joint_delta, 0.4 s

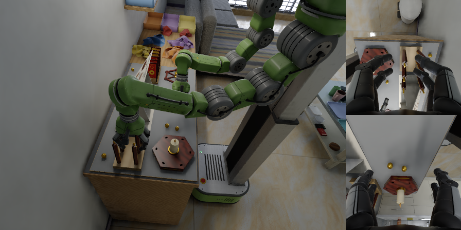R joints -19 -19 40 85 163 118 -18, 406 19 928, 1 41 -91, -100 -3 -2, 126, tips 19 -74 147, 18 74 147, -18 74 147, -18 -74 147. L joints 16 23 37 53 118 150 -80, 587 346 1047, 0 1 -100, 100 -3 0, 48, tips 18 32 146, 18 -32 147, -18 -32 147, -18 32 147. Torso joints 828. Base. Camera 475 736 1645, -4 -68 -74, -100 -3 8

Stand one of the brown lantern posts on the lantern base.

R514491492511518486533500i500500500m500500500r500499500 L487510477505515484526499t500500500i500500499m500500499r500500499 B500500500
